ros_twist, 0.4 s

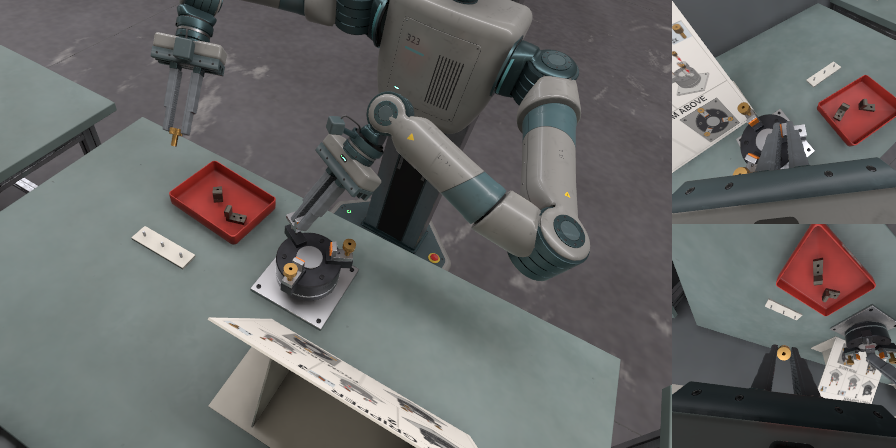R 609 -328 226, 68 29 -67, -41 91 -2, 24. L 605 -30 155, 55 -28 -79, -45 -89 0, 11. Base. Camera 1063 237 805, -58 -25 -77, -52 84 12

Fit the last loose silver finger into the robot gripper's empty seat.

right_twist: {linear: {x: 0.000, y: 0.000, z: 0.000}, angular: {x: 0.00, y: 0.00, z: 0.00}}
right_gripper: {position: 0.000}
left_twist: {linear: {x: 0.001, y: 0.001, z: -0.014}, angular: {x: 0.00, y: 0.00, z: 0.00}}
left_gripper: {position: 0.000}
cmd_vel: {linear: {x: 0.000, y: 0.000}, angular: {z: 0.000}}
